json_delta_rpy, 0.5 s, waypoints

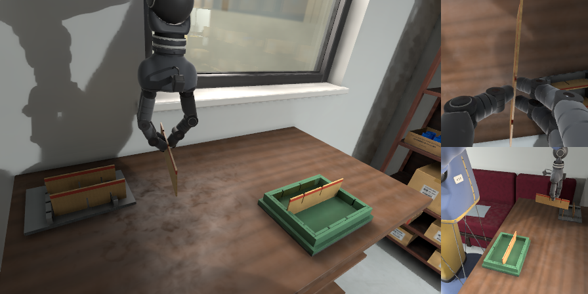R 712 87 202, 1 1 -100, 25 97 2, 0, tips 0 -11 176, 15 10 177, -15 10 178. Camera 264 282 447, 70 -54 -46, -56 -82 11

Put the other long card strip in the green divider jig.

{"arm": {"position": {"x": -82.8, "y": -113.2, "z": 8.7}, "rotation": {"roll": 0.3, "pitch": 0.1, "yaw": 34.2}, "thumb": {"thumb_x": 0.0, "thumb_y": 6.7, "thumb_z": -2.8}, "index": {"index_x": 0.0, "index_y": -4.9, "index_z": -1.9}, "middle": {"middle_x": 0.0, "middle_y": -4.7, "middle_z": -1.9}}}
